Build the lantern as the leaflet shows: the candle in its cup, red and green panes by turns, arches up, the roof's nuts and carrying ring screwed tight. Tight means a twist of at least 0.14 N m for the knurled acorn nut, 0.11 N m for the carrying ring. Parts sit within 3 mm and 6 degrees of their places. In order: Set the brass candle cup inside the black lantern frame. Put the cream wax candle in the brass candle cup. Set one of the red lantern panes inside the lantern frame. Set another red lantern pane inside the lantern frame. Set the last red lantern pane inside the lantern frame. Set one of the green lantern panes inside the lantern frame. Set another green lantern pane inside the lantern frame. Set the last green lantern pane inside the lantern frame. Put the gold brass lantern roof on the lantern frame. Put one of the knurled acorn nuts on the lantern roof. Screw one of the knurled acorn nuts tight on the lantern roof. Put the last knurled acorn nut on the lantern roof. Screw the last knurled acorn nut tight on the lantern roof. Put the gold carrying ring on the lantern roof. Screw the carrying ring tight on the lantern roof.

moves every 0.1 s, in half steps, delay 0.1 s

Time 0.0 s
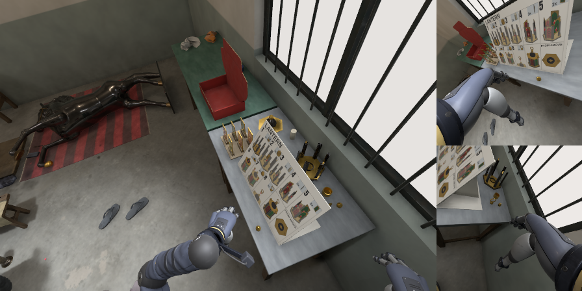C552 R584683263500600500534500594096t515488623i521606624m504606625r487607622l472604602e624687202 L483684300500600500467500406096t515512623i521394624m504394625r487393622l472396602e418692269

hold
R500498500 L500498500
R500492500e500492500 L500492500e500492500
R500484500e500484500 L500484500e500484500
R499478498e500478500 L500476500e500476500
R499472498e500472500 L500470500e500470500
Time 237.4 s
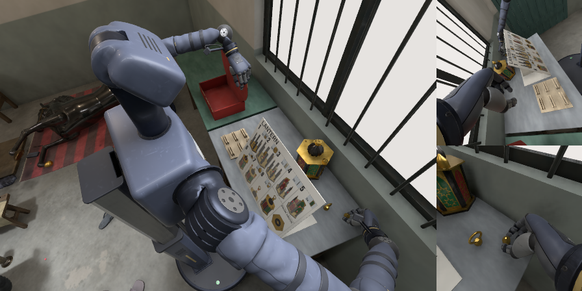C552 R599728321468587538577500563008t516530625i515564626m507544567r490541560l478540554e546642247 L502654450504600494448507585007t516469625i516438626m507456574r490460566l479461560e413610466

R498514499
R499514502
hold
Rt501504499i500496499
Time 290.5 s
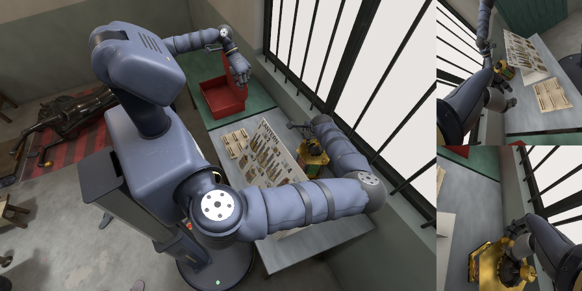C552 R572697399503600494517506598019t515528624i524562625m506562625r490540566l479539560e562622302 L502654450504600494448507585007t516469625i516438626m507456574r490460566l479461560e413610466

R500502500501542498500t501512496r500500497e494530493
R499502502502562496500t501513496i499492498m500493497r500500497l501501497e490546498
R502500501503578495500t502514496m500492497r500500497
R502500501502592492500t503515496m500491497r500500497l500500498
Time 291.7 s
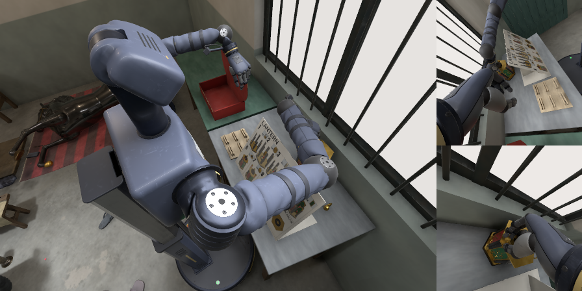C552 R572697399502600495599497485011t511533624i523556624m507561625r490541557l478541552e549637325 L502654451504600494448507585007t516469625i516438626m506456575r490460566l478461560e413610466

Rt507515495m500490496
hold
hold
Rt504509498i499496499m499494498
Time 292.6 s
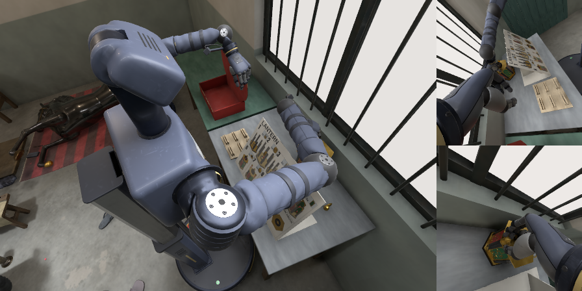C552 R572697399502600494599497485017t510529624i524560625m506564626r489543556l478542551e549637325 L502654450504600494448507585007t516469625i516438626m506456575r490460566l479461560e413610466

Rt503496500i500508499m500503499r500499504l501499504
Rt503499500i500505500l500499503
Rt503500500r500499506l501499505
Rl500500503
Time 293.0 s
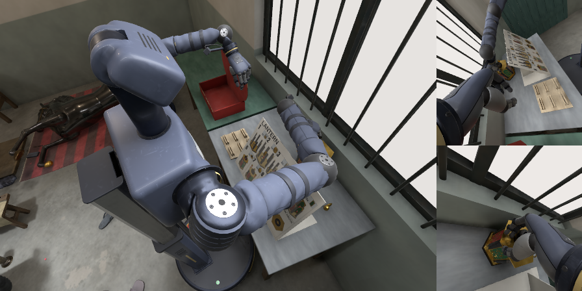C552 R572697399502600494599497485026t513526624i524567625m506567625r490542560l478540554e549637325 L502654450504600494448507585007t516469625i516438626m506456575r490460566l479461560e413610466

Rr500499505l500500503
Rl500500502
hold
hold
R502500501499456502500r500500501l501500501
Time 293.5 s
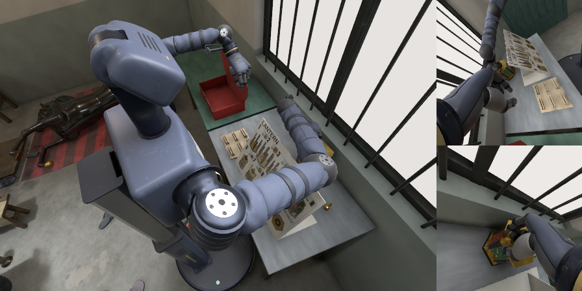C552 R572697399502600494599497485026t514526624i524567625m506567625r490540565l478540558e549637325 L502654450504600494448507585007t516469625i516438626m506456575r490460566l479461560e413610466

R502500501497412505500
R500500496497394505500e547476409
R498498495499392506500t501503500i500496500m500497500l500499501
R497498496498392508500t501504500m500496500
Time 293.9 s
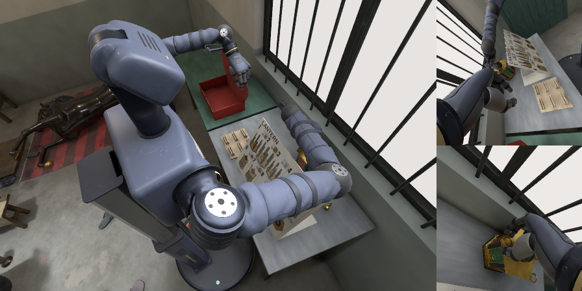C552 R572697399503600493594500534026t514526624i524567625m506567625r490540566l479540559e556634314 L502654451504600494448507585007t516469625i516438626m506456575r490460566l479461560e413610466

R497498501498394508500i500495500m500496500e525466443
R497500501499406506500t500503500i500495500m500496500e520456463
R500498500500420504500t500503500i500495500m500496500
R503498499500432504500t500498500i500495500m500501500
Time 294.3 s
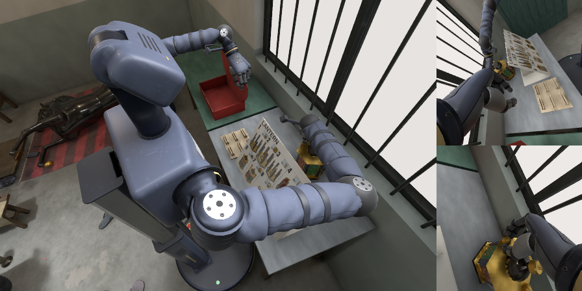C552 R571698399503600493546505589018t515530624i524562625m506563625r490540566l478539560e561627302 L502654450504600494448507585007t516469625i516438626m506456575r490460566l479461560e413610466

R503498499501456503500i499495500m500501500
R502498501502486501500t499503499i499499499m500498499
R500500500500524500500t500510498i499496498m500494498r500500498l501501498e496516494
R501500498501556498500t500511498i499496498r500500497
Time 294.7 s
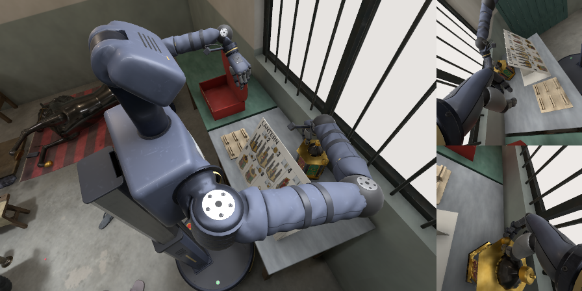C552 R572697399503600494514505599018t516528624i524559626m506563625r490540566l478539560e562625301 L502654450504600494448507585007t516469625i516438626m506456575r490460566l479461560e413610466

R502500501502574496500t501509498l501501497
R502500501503586495500t503509498i499495498m500495498r500500497
R504500500503596493500t504511497i499495498m499493497r500500497l501500498
R507500499502604492500r500500497l500500498
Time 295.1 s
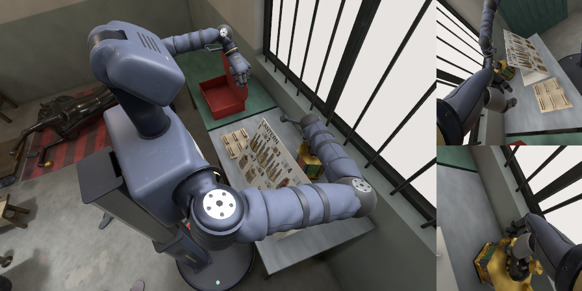C552 R571697399502600494560504580014t514531624i524558625m507562625r490540563l479540557e560630303 L502654450504600494448507585007t516469625i516438626m506456575r490460566l479461560e413610466

R504498500502608492500t504512497r500500497l500500498e468524578
R504498500502608492500t506514496i498495499m500493498l500500498
R504498497502604492500t507516495m500492497r500501497l500501498
R501498498502568496500t506518495i498494498l500501498
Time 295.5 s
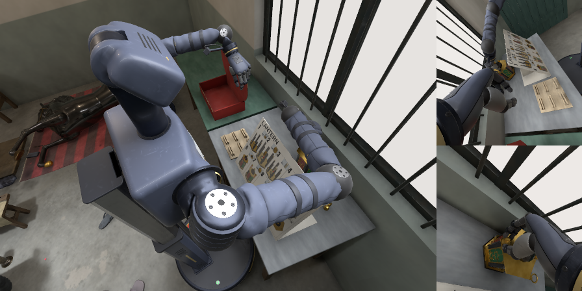C552 R572697399502600494599499515014t513530624i524557625m506560624r490540560l479540554e554636318 L502654450504600494448507585007t516469625i516438626m506456575r490460566l479461560e413610466

R501500498501528498500t502518495i499493498r500501498l501501498
R501502498t499509497i499496498m500495498r500501498l500501498 Li499499500
Rt500511497i499495498m500494498
Rt500513496i498494497m500493497r500501499
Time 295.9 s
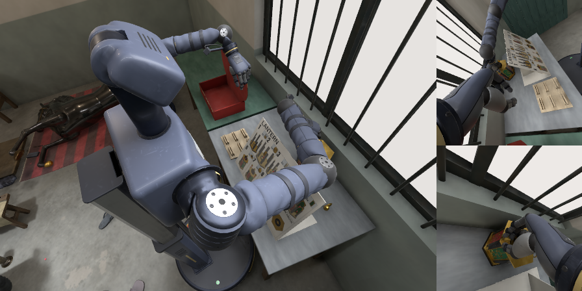C552 R572697399503600495599496484011t516532624i524556625m506560624r490541557l478541552e549638325 L502654451504600494449507585007t516469625i516438626m506456575r490460566l478461560e413610466

Rt501516495i498493497m500492497r499502499
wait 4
Rt500508498i499496499m500495498
Rt501500500i500499500m500499500
Rt500499500i500501500m500501500
Rt500498500i500503500m500503500
Rt500497500i500504500m500504500
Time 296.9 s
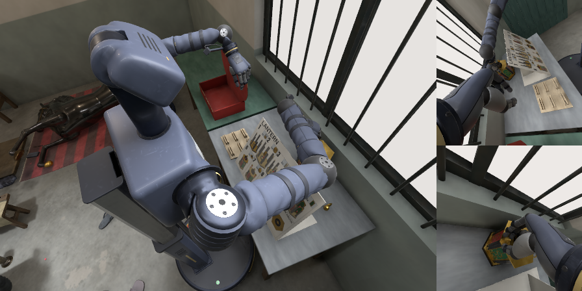C552 R572697398503600494599496484016t515530624i524559625m506562625r489543556l478542551e549638325 L502654450504600494448507585007t516469625i515438626m506456575r490460566l478461560e413610466

Rt500496500i500504500m500504500
Rt500497500
Rt500499500i500504500r500498504l501498503
Rm500501500r500499503l500499503
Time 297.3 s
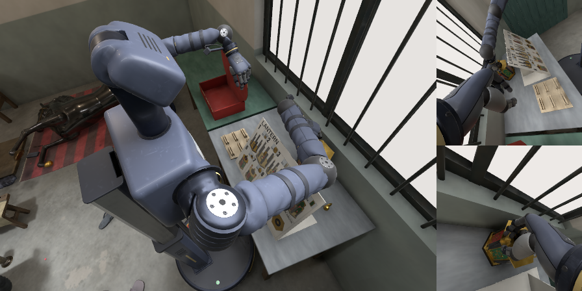C552 R572697398503600494599497484024t515526624i524563625m506566625r489543556l478542551e549638325 L502654450504600494448507585007t516469625i515438626m506456575r490460566l478461560e413610466

Ri500503500r500498507l501498505
Rr500499504
Rr500500504l501500502
Rr500500502l500500502
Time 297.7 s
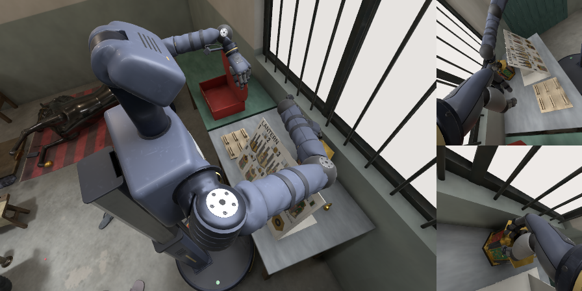C552 R572697398503600494599497484026t515526624i524567625m506567625r490541562l478539556e549638325 L502654450504600494448507585007t516469625i515438626m506456575r490460566l478461560e413610466

Rr500500502
Rr500500502l501499502
R500500500499476502500r500500502l501500501e515488483
R502500501498434504500l501500501
R500498500497404505500r500499501l500500501
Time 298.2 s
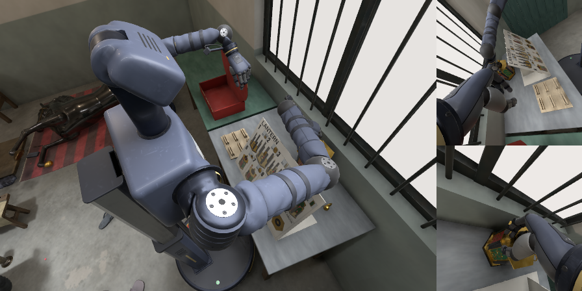C552 R572697399503600494600497491026t515526624i524567625m506567625r490541565l479539559e550637323 L502654451504600494448507585007t516469625i515438626m506456575r490460566l478461560e413610466

R499500497497394507500e541476418
R499500497498392508500t500505500i500495500m500495500
R498500499498392508500
R497498501499400506500i500495500m500495500e522460453
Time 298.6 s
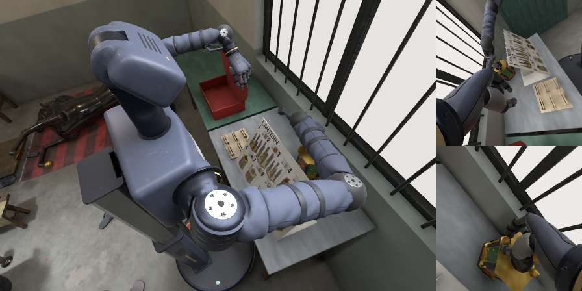C552 R572697399502600493574503568021t515528624i524565625m506565625r490540566l478539560e558633307 L502654450504600494448507585007t516469625i515438626m506456575r490460566l478461560e413610466

R498498499500414504500t500499500i500495500m500495500
R501498498500426504500i500495500m500499500
R500500500500444504500i500495500m500501500
R500500500501470503500i499494500
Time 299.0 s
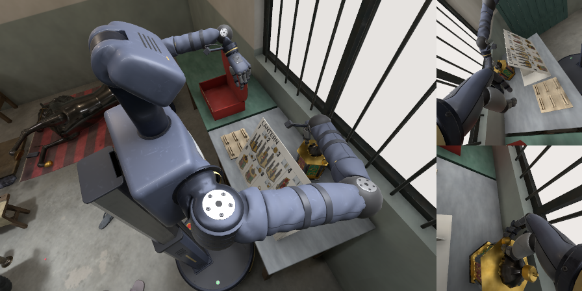C552 R572697399503600493522506597017t516528624i524559626m506562626r490540566l478539560e562626301 L502654450504600494448507585007t516469625i515438626m506456575r490460566l478461560e413610466

R498500499502504501500t500506499i499498499m500496499
R499500497501542498500t500511498i499497498m500493498r500500497l501500497e496518498
R501502498502566496500t500509498i499498498m500495498
R500500500503580495500t502509498i499496499m500494498r500500497
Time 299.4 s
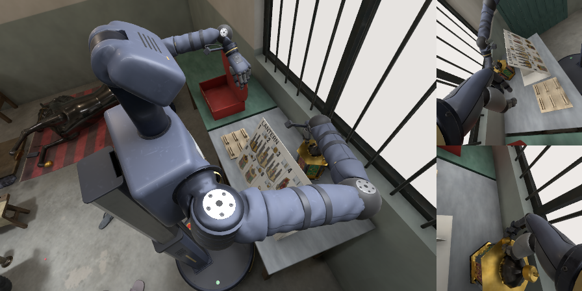C552 R572697399503600494527505596015t515530624i524558625m506561626r490540565l479539559e561627300 L502654451504600494448507585007t516469625i515438626m506456575r490460566l478461560e413610466

R502500501503592495500t504510497i499495498m499493497r500500497l501501497
R504500500503602495500m499491496
R505500498502606492500t503510497i499496499m499489496r500500497l500500498e472524569
R506500496502608492500t501511497m499488495r500501497l500500498
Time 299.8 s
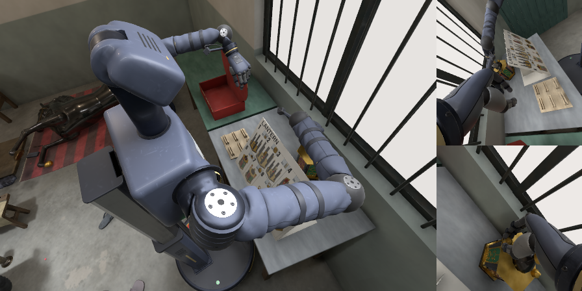C552 R572697399502600495585501552011t516532624i524554624m506563626r490540561l479540555e558634307 L502654451504600494448507585007t516469625i515438626m506456575r490460566l478461560e413610466

R504498495502608492500t501510498i499498500m500490496l500500498
R501498494500588496500t502512497m500489496r500501497l500501498e460512576
R500500491499548497500t503514496m499487495l500501498
Rt502514495i500499499m498486493r500501498
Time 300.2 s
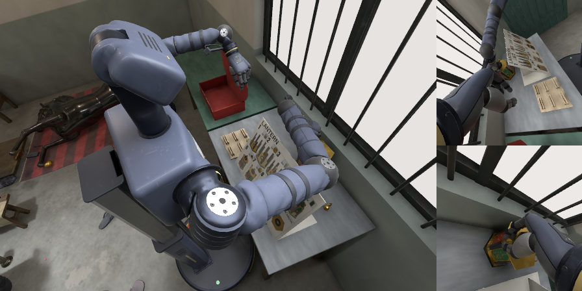C552 R572697399502600495600497491010t516533624i523553624m507562626r490541558l479540553e550638323 L502654451504600494448507585007t516469625i515438626m506456575r490460566l478461560e413610466

Rm498485493l500501499
Rr500501499
Rt500513496r500501499
hold
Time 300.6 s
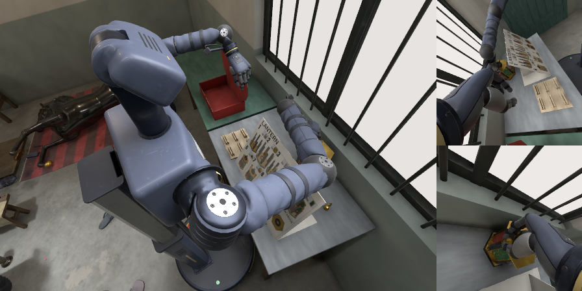C552 R572697399503600495599496485009t516533623i523553624m506562626r490542556l478541551e549638325 L502654451504600494448507585007t516469625i515438626m506456575r490460566l478461560e413610466

hold
Rt500508498i500499500m500492497
Rt500501500i500500501m500499500
Rt500499500i500502500m500501500
Rt500498500i500503500m500503500
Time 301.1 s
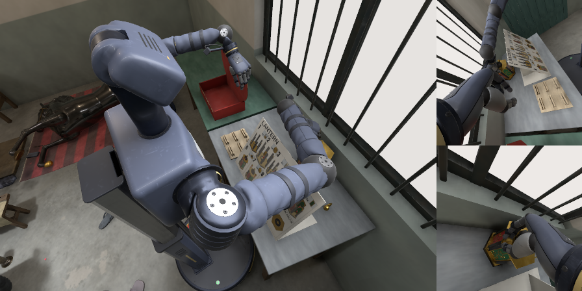C552 R572697399503600495599496484011t516532624i524553624m506563627r490542556l478541551e549638325 L502654451504600494448507585007t516469625i515438626m506456575r490460566l478461560e413610466

R500500496t500497499i500504499m500504499
Rt499495500i500509500m500505500r500499502l500499501
Rt499494500i500511500m500503499r500499504l500499504
Rt499496500i500509501l500499503
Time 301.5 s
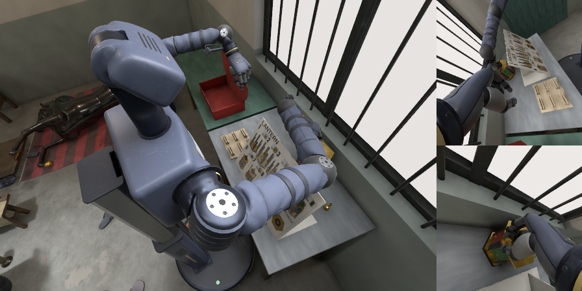C552 R572697398503600494599496484022t516527624i524561624m506568626r490542557l478541552e549638325 L502654450504600494449507585007t516469625i515438626m506456575r490460566l478461560e413610466

Rt499500500i500504501m500500499r500499506l501499505
Rl500500503
Rm500499500r500499505l500500503
Rr500500502l500500502
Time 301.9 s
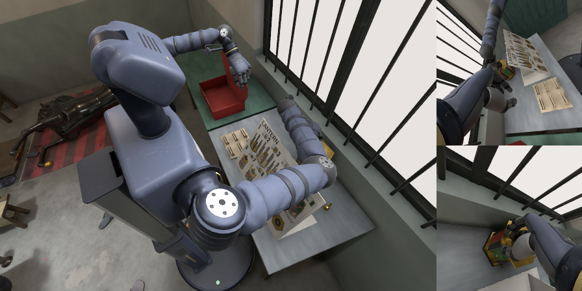C552 R572697398503600494599497484027t515526624i524567625m506568625r490540563l478540557e549638325 L502654450504600494449507585007t516469625i515438626m506456575r490460566l478461560e413610466

Rr500500502
R500500500499480502500l501499502
R500500500498440504500
R498500499497406505500e544480421
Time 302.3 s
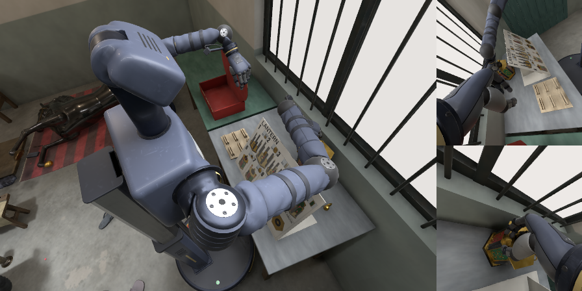C552 R572697399502600494600497496026t515526624i524567625m506567625r490540566l479539559e550638324 L502654451504600494448507585007t516469625i515438626m506456575r490460566l478461560e413610466

R497500496497394505500
R497500496498392508500t500503500i500496500m500495500
R496500498498392508500e529470430
R498500499499398506500t500503500i500496500m500495500e524458449
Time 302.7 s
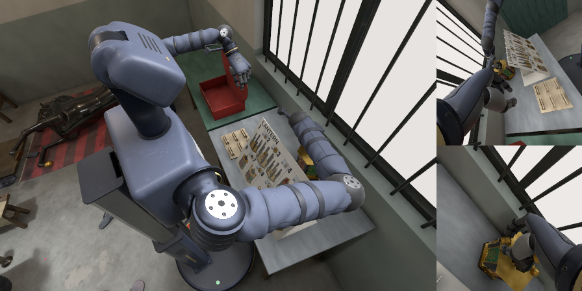C552 R572697398502600493575503566022t515528624i524565625m506565625r490540566l479539560e558634307 L502654450504600494448507585007t516469625i515438626m506456575r490460566l478461560e413610466

R498498499499412506500t500503500i500496500m500495500
R501498498499422506500t500500501i500496500m500495500
R500498500500440504500t499498500i500496500m501500500
R500498500503470504500i500496500m500501499
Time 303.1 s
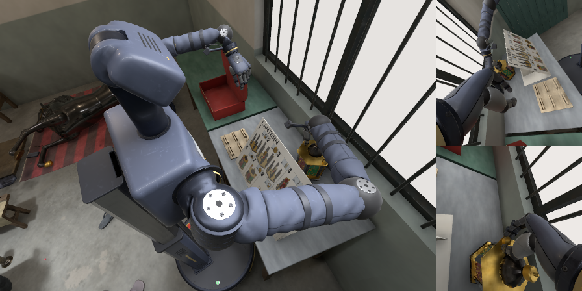C552 R572697398503600493522506597017t516528625i524560625m506560626r490540566l479539560e561627301 L502654450504600494448507585007t516469625i515438626m506456575r490460566l478461560e413610466

R497500501502506501500i500495500
R498500499501542498500i500495500e496516498
R500500500500566496500t500504499i499499499m500498499
R503500499503584495500t501509499i499498499m500496499r500500498l500500498
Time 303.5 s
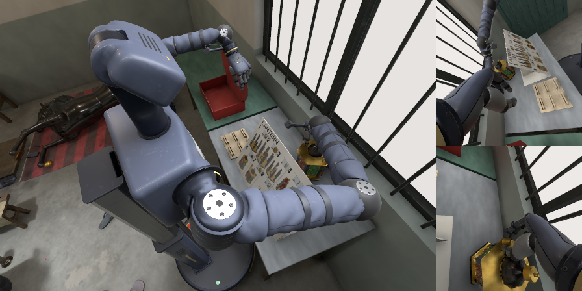C552 R571697398502600494533505594017t515527624i524557626m506562625r490540566l479539560e561628300 L502654450504600494448507585007t516469625i515438626m506456575r490460566l478461560e413610466

R503498499503594493500t501514497i498496498m500493498r500500497l501500497
R504498500503602493500t502515496i498493497m500491497
R505500498502606492500m499490496r500500497l501501497e470526572
R505500498502608492500t504514496r500500497
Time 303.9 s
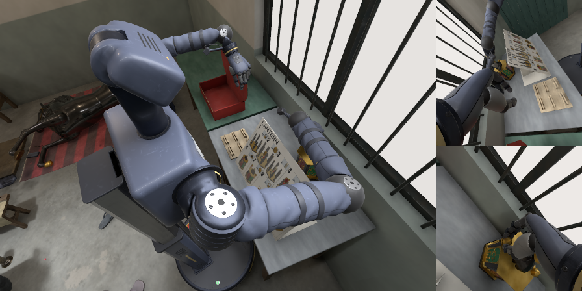C552 R572697399502600495586501551013t513531624i523556625m507562626r490540563l479539557e558634307 L502654451504600494448507585007t516469625i515438626m506456575r490460566l478461560e413610466

R504500495501610494500t504511497i499497499l500500498e456518590
R503498493500586496500t504513496r500500497l500500498
R500498491499544497500m500488495l500500498
Rt501513496i500499500m499487494r500500497l500501498
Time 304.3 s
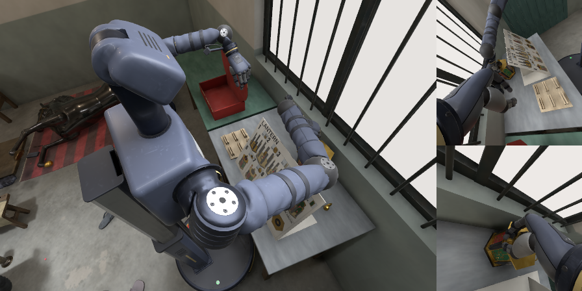C552 R572697399502600495599497490009t516533623i522552623m506562626r491540560l479540554e550638323 L502654451504600494448507585007t516469625i515438626m506456575r490460566l478461560e413610466

Rm499486494r499501498l500501498
Rt500513496
Rr500501499l500501499
hold
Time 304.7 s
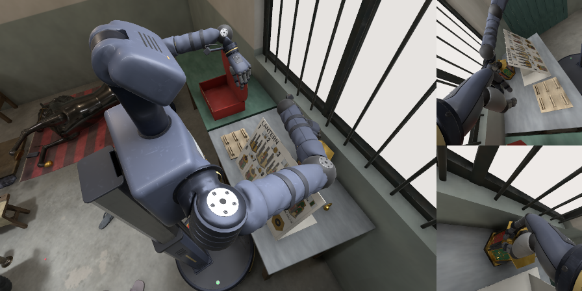C552 R572697399503600495599497484009t516533623i523552623m506562626r490541557l479541552e549639325 L502654451504600494448507585007t516469625i515438626m506456575r490460566l478461560e413610466

Rt500507498m499492497
Rt501500500m500499500l500499500
Rt500498500i500502500m500501500r499500500
Rt500498500i500503500m500503500
Rt500497500i500504500m500504499
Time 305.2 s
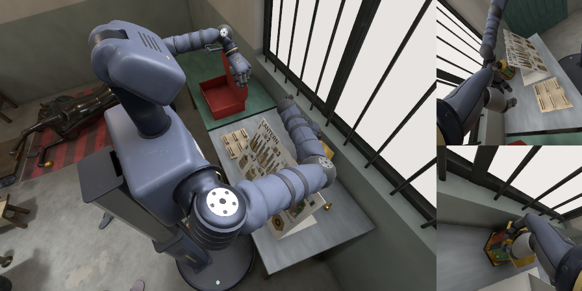C552 R572697399503600495599496484012t516531624i523552624m506564626r490541557l478541551e549639325 L502654451504600494448507585007t516469625i515438626m506456575r490460566l478461560e413610466

Rt499495500i500510501m500504500r500500502l501500502
Rt499495500i500513501l500500503
Rt499498500i501512501m500501500r500499505l500499503
Ri501505501l500499505
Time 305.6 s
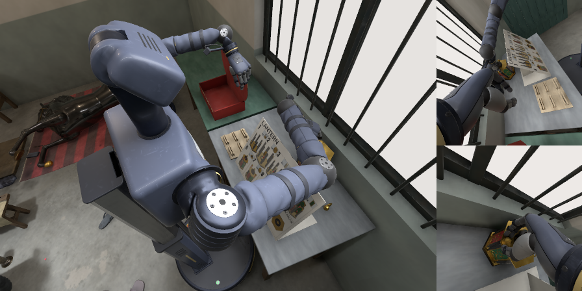C552 R572697398502600494599497484026t515526624i523565625m506568626r490541559l478540554e549639324 L502654450504600494449507585007t516469625i515438626m506456575r490460566l478461560e413610466

Rm500499499
Ri500498500r500500502l501500504
R500500500r500500502
Rr500500502
Rr500500502
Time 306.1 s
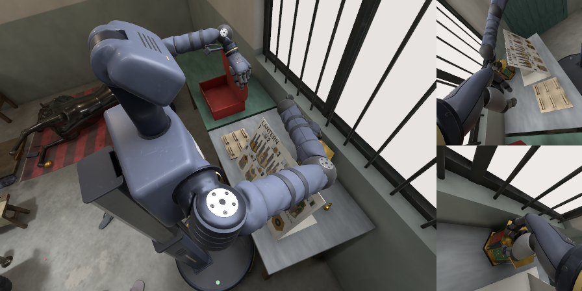C552 R572697398502600494599497484026t515526624i524567625m506567625r490540564l479539559e549639324 L502654450504600494449507585007t516469625i515438626m506456575r490460566l478461560e413610466

hold
R500490500
R500472500
R501446498502492501500t500499500i500502500m500502500
R502424496504480502500
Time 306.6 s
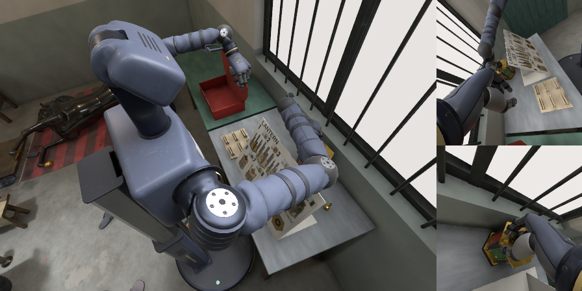C552 R572695398502600494599497484026t515526624i524567625m506567625r490540566l479539560e549638324 L502654450504600494448507585007t516469625i515438626m506456575r490460566l478461560e413610466

R503412488505466503500t500497500i500503500m500503500e540454453
R504410482506452505500
R505428467506440505500i500502500
R508458451503436504500
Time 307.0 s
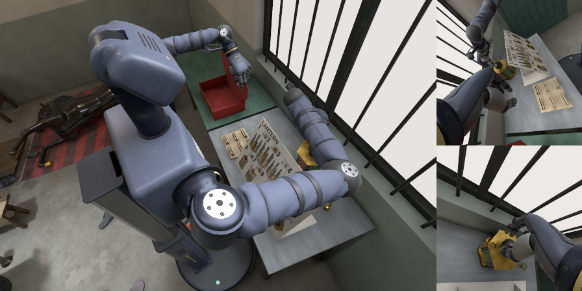C552 R573677396501600498600499508031t515524624i524570625m506570625r490540566l479539560e557629314 L502654451504600494448507585007t516469625i515438626m506456575r490460566l478461560e413610466

R511482439501434503500
R514494438502434501500e517484380
R512502437502434501500
R512504437500434500500
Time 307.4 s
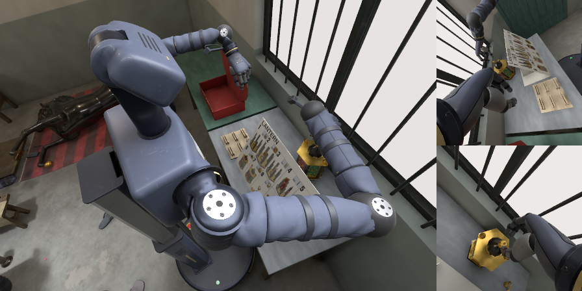C552 R575671383501600500581499559032t515523624i524571625m506570625r490540566l479539560e563625291 L502654450504600494448507585007t516469625i515438626m506456575r490460566l478461560e413610466

R512504437499432502500
R513504435499432502500
R514506427499434502500
R516510419501434503500
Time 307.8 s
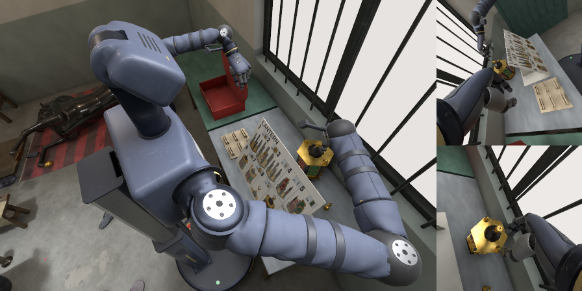C552 R577672370501600499543500590032t515523624i524571625m506570625r490540566l479539560e562622270 L502654450504600494448507585007t516469625i515438626m506456575r490460566l478461560e413610466

R517514413501434503500
R517520408500434500500
R516528406500434500500
R515536407501434503500
